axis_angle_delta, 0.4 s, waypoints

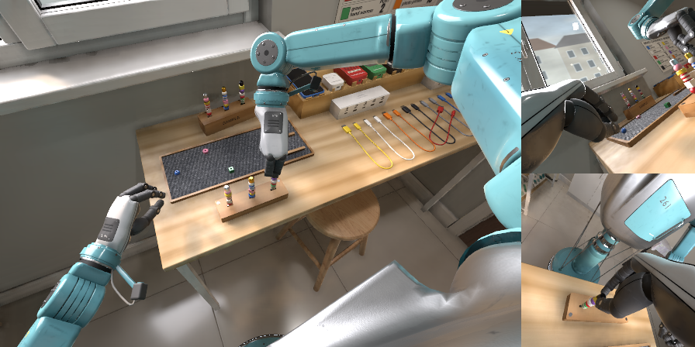R 438 -224 101, 0 2 -100, -84 54 1, 0, tips 15 35 124, 16 57 125, 6 43 73. L 519 21 55, 50 -64 -59, -54 30 -78, 2, tips 15 -38 124, 21 -55 125, 4 -56 125. Base. Camera 164 -36 528, 52 -29 -80, -49 -87 0

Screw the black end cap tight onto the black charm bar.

right position: 0.0 0.0 -0.1; rotation: -0.02 0.01 -1.00 22.2; gripper: 0.0; thumb: 0.2 1.9 -0.7; index: 0.3 -1.7 -0.8; middle: 0.0 0.0 -0.4
left position: 0.0 0.0 0.0; gripper: 0.2; thumb: 0.0 0.0 0.0; index: 0.0 0.0 0.0; middle: 0.0 0.0 0.0
base: 0.0 0.0 0.0
